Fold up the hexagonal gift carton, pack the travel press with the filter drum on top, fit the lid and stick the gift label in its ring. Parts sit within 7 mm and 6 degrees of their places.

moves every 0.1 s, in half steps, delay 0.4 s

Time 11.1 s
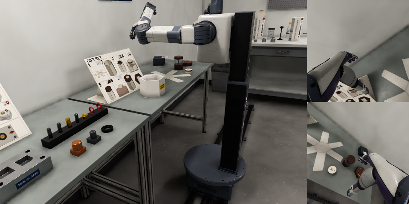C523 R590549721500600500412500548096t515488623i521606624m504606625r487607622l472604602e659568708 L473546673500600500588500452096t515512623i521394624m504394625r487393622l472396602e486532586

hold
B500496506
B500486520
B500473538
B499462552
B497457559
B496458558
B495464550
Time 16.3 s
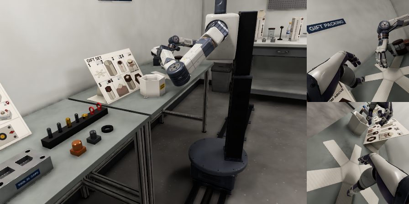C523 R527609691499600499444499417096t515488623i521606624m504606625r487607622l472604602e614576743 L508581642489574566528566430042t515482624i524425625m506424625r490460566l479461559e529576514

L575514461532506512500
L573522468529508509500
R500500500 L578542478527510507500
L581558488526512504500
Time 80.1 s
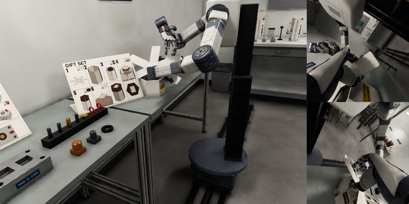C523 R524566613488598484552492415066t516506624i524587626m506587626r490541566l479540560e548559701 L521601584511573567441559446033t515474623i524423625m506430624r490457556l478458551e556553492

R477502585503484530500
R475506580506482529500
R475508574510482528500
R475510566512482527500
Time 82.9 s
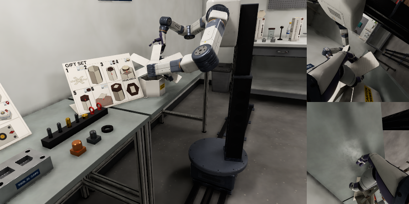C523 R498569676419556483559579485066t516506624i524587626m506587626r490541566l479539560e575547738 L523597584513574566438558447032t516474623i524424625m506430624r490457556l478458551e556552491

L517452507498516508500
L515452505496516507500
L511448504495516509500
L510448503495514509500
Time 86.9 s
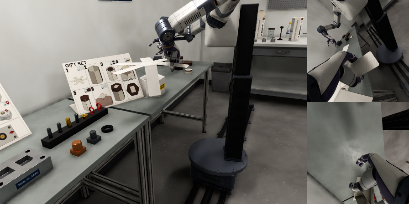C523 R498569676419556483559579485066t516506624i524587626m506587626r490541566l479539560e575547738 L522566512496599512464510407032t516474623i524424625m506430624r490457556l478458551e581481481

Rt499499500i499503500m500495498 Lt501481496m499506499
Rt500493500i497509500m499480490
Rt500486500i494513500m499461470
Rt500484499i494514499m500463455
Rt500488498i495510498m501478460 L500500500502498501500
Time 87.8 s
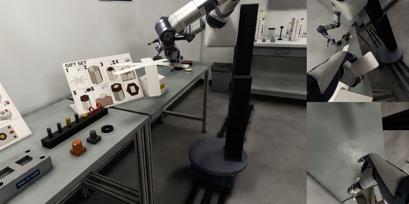C523 R498569676419556483559579485068t515491624i517603625m505546589r490541566l479539560e575547738 L522566512496599512464510407033t515475623i524424625m506430624r490457556l478458551e581481481

R495502490505496506500t500517502i500483502
R490504480510492509500t500516501i500485501
R482504465514488515500t500511500i500489500
R475506452519484519500t500510499i500492499
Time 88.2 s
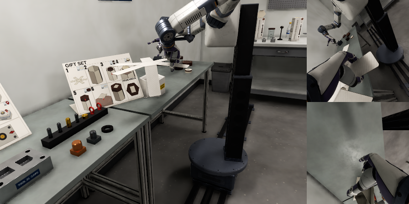C523 R498569676419556483559580485072t515488623i515605624m506543575r490541566l479539560e575547738 L522566512496599513465510407033t515475623i524424624m506430624r490457556l478458551e581481481

R474506448521484521500t500512500i500488500
R476506449522484522500t500506500i500488500
R476506449522482522500t500504500i500495500
R476506450522482522500t500502500i500497500
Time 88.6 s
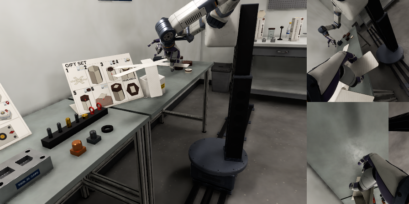C523 R495570670416551482552585495046t515506625i515589625m506543574r490541566l479539560e572548736 L522566512496599513465510407033t515475623i524425624m506430624r490457556l478458551e581481481

R478506451522484522500
R477504447522484524500t500499500
R476504444522482524500t500504499i500494499m500500498r500500498l500501499
R477506447522482522500t499500500i500499500m500501500r500499500l500501500
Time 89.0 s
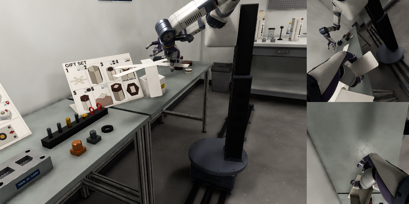C523 R489571659411540478537591516031t515514624i515578625m506543574r490541566l479539560e564550729 L522566512496599513465510407033t515475623i524425624m506430624r490457556l478458551e581481481

R478506449521484521500t500505500i500496500m500500499r500500499l500500499
R478504449520484523500t500500501i500503500m500500501r500500501l500500501e478508464 Lt504480495
R478504449522482524500i500502500
R480504450522482522500t500499500
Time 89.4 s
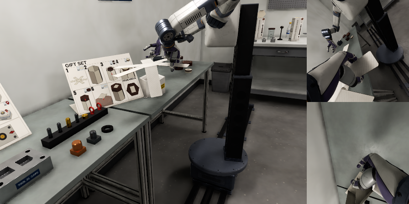C523 R484572647408529472518592535027t515517624i515574625m506543573r490541565l479539559e557551721 L522566512496599513465510407033t515475623i524425624m506430624r490457556l478458551e581481481

R479500447522484524500
R479500447520484523500
R479500447520484523500
R481500448522484524500
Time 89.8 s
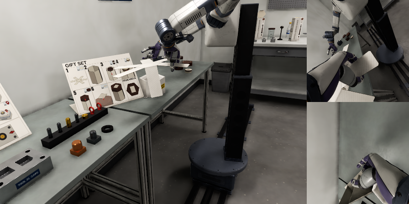C523 R479572636408518464497586551027t515517625i515576625m506543574r490540566l479539560e551552713 L522566512496599513465510407032t516475623i524425624m506430624r490457556l478458551e581480481

R483502447522484524500
R485502447521484521500
R487502450521484521500
R485500453519486521500
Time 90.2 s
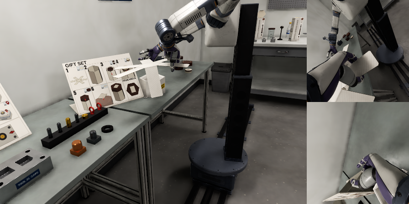C523 R474572624411509456476574562027t515518624i515576625m506543574r490540566l479539560e546552706 L522566512496599513465510407032t516475623i524424624m506430624r490457556l478458551e581480481

R489500463515490517500
R493500475511492512500 Lt501481496m500507498
hold
R501500498
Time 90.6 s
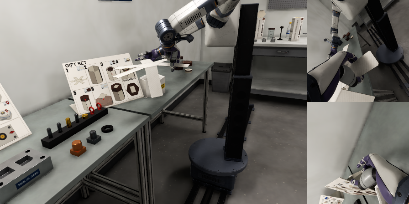C523 R471572612416502446457558569027t515518624i515576625m506543574r490540566l479539560e541551698 L522566512496599513465510407032t516475623i524424624m506430624r490457556l478458551e581480481

hold
hold
hold
R488498492 Lt503480495i499513498
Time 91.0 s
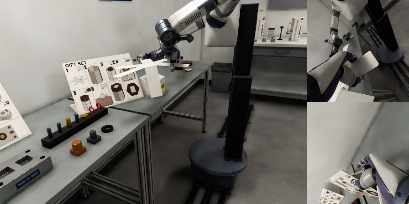C523 R470572607418500442450550570027t515518624i515576625m506543574r490540566l479539560e539550693 L522566512496599513465510407033t515475623i524425624m506430624r490457556l478458551e581480481

R478498485
R471498480
R470500482
R471500480
R472500481
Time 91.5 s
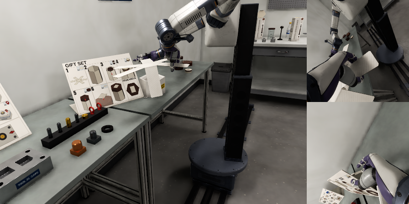C523 R469572607418500442450550570027t515518624i515576625m506543574r490540566l479539560e539550693 L522566512496599513465510407033t515475623i524425624m506430624r490457556l478458551e581480481

R476500482
R477500486
R486500491
hold
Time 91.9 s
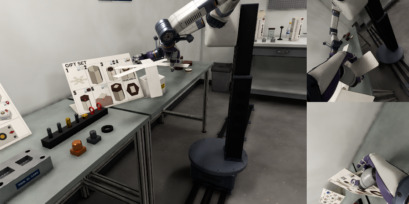C523 R463572603418500442450550570027t515518624i515576625m506543574r490540566l479539560e537549687 L522566512496599513465510407032t516475623i524425624m506430624r490457556l478458551e581480481

hold
hold
Rt500506500i500495500
hold
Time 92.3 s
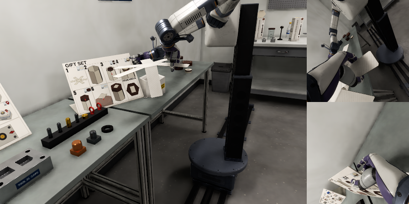C523 R458571599418500442450550570027t515518624i515576625m506543574r490540566l479539560e536548683 L522566512496599513465510407032t516475623i524425624m506430624r490457556l478458551e581480481

hold
Rt500505500i500495500
Rt500504500i500495500
Rt500504500
Rt500504500i500495500
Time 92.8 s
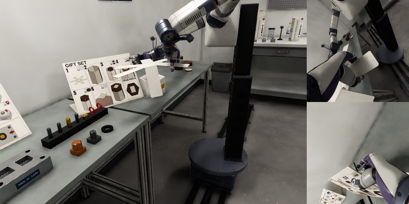C523 R458571600418500442450551570022t515521624i515573625m506543574r490540566l479539560e536548683 L522566512496599513465510407032t516475623i524425624m506430624r490457556l478458551e581480481

Rt500505500i500495500
Ri500495500
Rt500504500i500495500
Rt500505500i500495500
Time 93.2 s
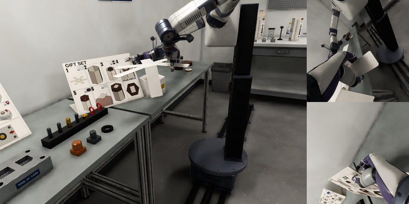C523 R458571600418500442450551570015t515526625i515568625m506543574r490540566l479539560e536548683 L522566512496599513465510407032t516475623i524425624m506430624r490457556l478458551e581480481

Ri500495500
Rt499505500i500494500
Rt500505500i501494500
Rt500505500i501494500
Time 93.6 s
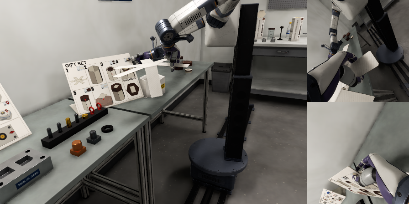C523 R458572600418500442450551570007t515531625i516563626m506543574r490540566l479539560e536548683 L522566512496599513465510407032t516475623i524425624m506430624r490457556l478458551e581480481

Rt500502499
R500500500t500505498i501496498m500500499r500500499l500500499
Rt500507497i501494497m500500497r500500497l501500497
Rt501509497i501494497
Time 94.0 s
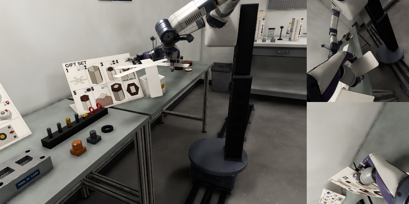C523 R458571600418500442450551570000t515536625i516556626m506543574r490540566l479539560e536548683 L522566512496599513465510407032t516475623i524425624m506430624r490457556l478458551e581480481

Ri501493498m500500497r500500497
Rt500507498m500500497r500500497l500500498
Rm500500497l500500498
R495500503m500500497r500500497l500500498
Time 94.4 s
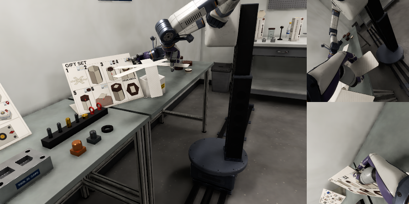C523 R458571599418500442450551570000t515538624i517553625m506544573r490540565l479539559e536548683 L522566512496599513465510407032t516475623i524425624m506430624r490457556l478458551e581480481

R488500505500496500500m500500497r500500497l500501498
R479500508500492500500
R467500511500490500500m500501497r499501498l500501498
R460500515500488500500
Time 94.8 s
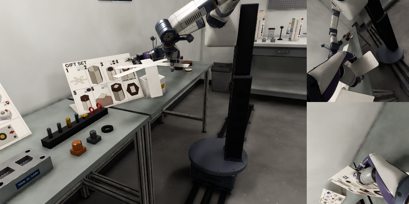C523 R458571599418500442450551570000t515538624i517552625m506544569r490540561l479539556e536548683 L522566512496599513465510407032t516475623i524425624m506430624r490457556l478458551e581480481

R457500516500488500500
R459500518501486498500t501508498r500501499l500501499
R461502523501486498500
R465502531500486500500
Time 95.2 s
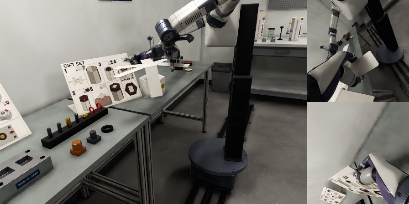C523 R453571601422500438446551567000t515538624i517552625m506544565r490541558l479541553e536547685 L522566512496599513465510407032t516475623i524425624m506430624r490457556l478458551e581480481

R472502537500486500500
R477502545500488500500
R486502546500490500500
R492502546500492500500
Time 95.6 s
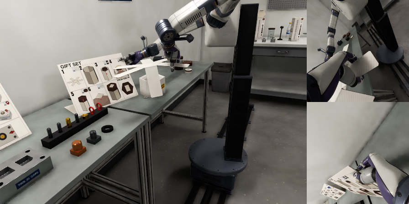C523 R444571605428500430440551562000t515538624i517552625m506545564r490542557l478542552e535543689 L522566512496599513465510407032t516475623i524425624m506430624r490457556l478458551e581480481

R497500543500494500500
R501500538500496500500
R502500528500496500500e503482524
R501502517
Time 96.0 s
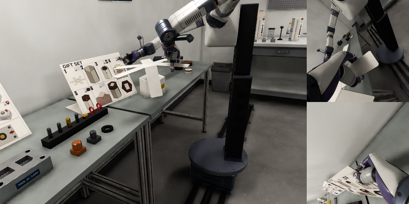C523 R440572614435500424435551556000t516538625i517552625m506545564r490542557l478542552e536541696 L522566512496599513465510407032t516475623i524425624m506430624r490457556l478458551e581480481

hold
hold
hold
R501500509
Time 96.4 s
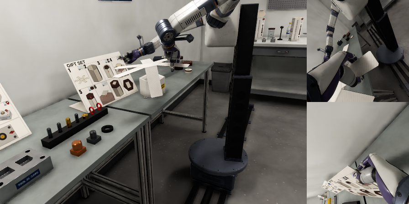C523 R441571621437500422433551554000t515538624i517552625m506545564r490542557l478542552e538538703 L522566512496599513465510407032t516475623i524425624m506430624r490457556l478458551e581480481

R505500518
R508500528500498500500
R510500535
R513500544
R516500549500498500500
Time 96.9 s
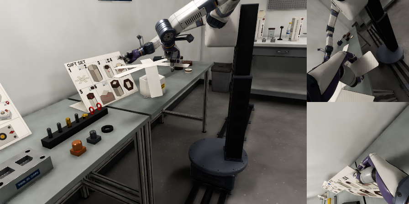C523 R441572622437500422433551554000t516538625i517552625m506545564r490542557l478542552e538538704 L522566512496599513465510407032t516475623i524425624m506430624r490457556l478458551e581480481

R516500549
R514500548500498500500
R513500550
R513500552500498500500
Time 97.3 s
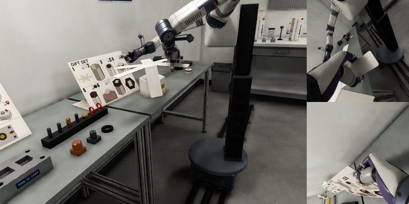C523 R443572629438500422433551553000t516538625i517552625m506545564r490542557l478542552e541537710 L522566512496599513465510407032t516475623i524425624m506430624r490457556l478458551e581480481

R515500551
R516500549500498500500
R515500545500498500500
R511500539
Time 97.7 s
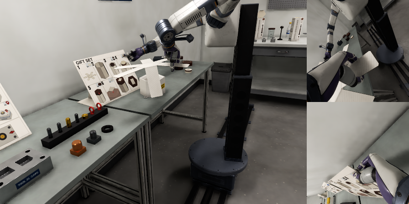C523 R446572640439500421432551553000t516538625i517552625m506545564r490542557l478542552e547536719 L522566512496599513465510407032t516475623i524425624m506430624r490457556l478458551e581481481

R507500530
R506500521500498500500
R503500509
R501500504
